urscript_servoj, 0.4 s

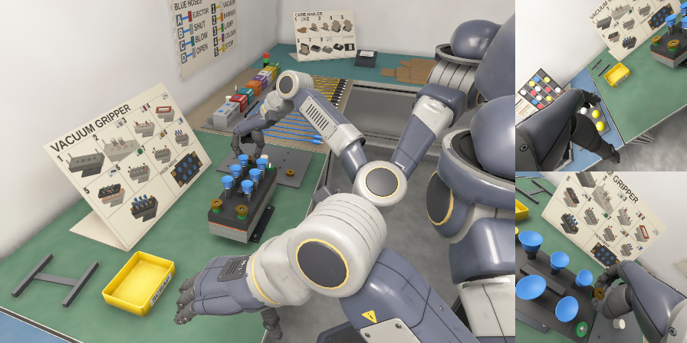R joints -61 61 72 102 -42 -82 -34, 526 -104 937, -1 0 -100, 100 10 -1, 18, tips 16 30 124, 23 62 125, 6 63 125, -10 40 63, -21 39 56. L joints -74 -65 113 130 74 -87 14, 335 357 1000, 0 0 -100, -100 0 0, 96, tips 15 12 123, 21 -106 124, 4 -106 125, -13 -107 122, -28 -104 102. Torso joints 555. Base. Camera 210 572 1411, 32 -75 -57, -92 -40 0
servoj([-1.0674, 1.0644, 1.2485, 1.7840, -0.7396, -1.4243, -0.5922]) # right
rq_move(208) # right
set_thumb([0.016, 0.030, 0.124]) # right
set_index([0.023, 0.062, 0.125]) # right
set_middle([0.006, 0.063, 0.125]) # right
set_ring([-0.010, 0.040, 0.063]) # right
set_little([-0.021, 0.039, 0.056]) # right
servoj([-1.2865, -1.1352, 1.9773, 2.2762, 1.2875, -1.5260, 0.2500]) # left
rq_move(0) # left
set_thumb([0.015, 0.012, 0.123]) # left
set_index([0.021, -0.106, 0.124]) # left
set_middle([0.004, -0.106, 0.125]) # left
set_ring([-0.013, -0.107, 0.122]) # left
set_little([-0.028, -0.104, 0.102]) # left
set_torso([0.555])
set_base([0.000, 0.000, 0.0000])

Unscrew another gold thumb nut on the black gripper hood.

servoj([-0.7799, 1.0924, 1.2006, 1.6376, -0.4171, -1.8095, -1.2898]) # right
rq_move(248) # right
set_thumb([0.017, 0.049, 0.117]) # right
set_index([0.022, 0.053, 0.122]) # right
set_middle([0.006, 0.053, 0.121]) # right
set_ring([-0.010, 0.040, 0.059]) # right
set_little([-0.021, 0.040, 0.054]) # right
servoj([-1.2888, -1.1379, 1.9800, 2.2748, 1.2898, -1.5272, 0.2515]) # left
set_base([0.000, 0.000, -0.0001])
